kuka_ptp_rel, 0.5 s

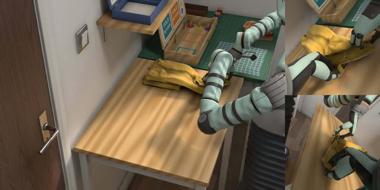R joints 48 71 -55 133 76 -58 29, 385 -142 14, -1 0 -100, 49 87 -1, 20, tips 13 23 104, 17 55 106, 4 55 105. L joints 55 19 -47 117 89 -141 123, 401 -12 35, -31 -5 -95, -94 15 30, 0, tips 14 -28 106, 19 -41 105, 7 -41 107. Torso joints 189. Base. Camera -100 1563 1268, 38 -69 -61, -88 -47 -1

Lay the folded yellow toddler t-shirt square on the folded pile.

R: PTP_REL {A1 0.48, A2 -0.70, A3 -0.18, A4 -0.27, A5 -0.05, A6 -0.55, A7 0.53}
R: GRIP(5.1)
R: SET_thumb({thumb_x 0.2, thumb_y 6.0, thumb_z 0.1})
R: SET_index({index_x 0.0, index_y -9.4, index_z -0.7})
R: SET_middle({middle_x 0.0, middle_y -8.7, middle_z -0.6})
L: GRIP(0.0)
